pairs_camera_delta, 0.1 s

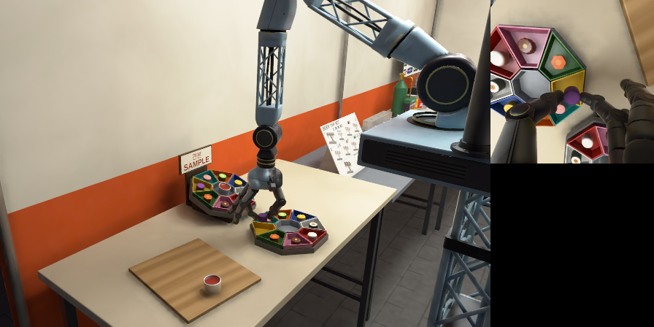R 59 171 1360, -4 94 34, -99 1 -15, 26, tips 0 -27 176, 30 94 176, 0 23 177, -30 106 172. Camera 717, 1 -94 -34

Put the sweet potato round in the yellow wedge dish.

position x=+5 y=+7 z=+11 rotation rx=+0.2 ry=+0.7 rz=+0.0 grip=-15 thumb thumb_x=+0 thumb_y=+6 thumb_z=-2 index index_x=+0 index_y=+0 index_z=+0 middle middle_x=+0 middle_y=-11 middle_z=-3 ring ring_x=+0 ring_y=+2 ring_z=-1
